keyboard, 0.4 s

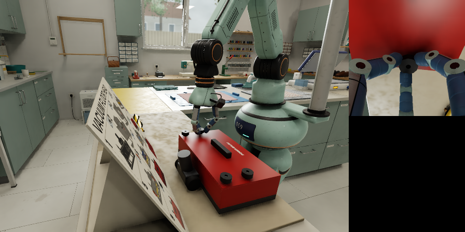R 98 249 587, 0 100 0, -99 0 10, 19, tips 0 -15 147, 16 11 146, -16 7 146. Base. Camera 353, 1 33 94, 100 -2 0

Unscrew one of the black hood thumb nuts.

> w1 q47 x14 index 0 -2 0 middle 1 2 0
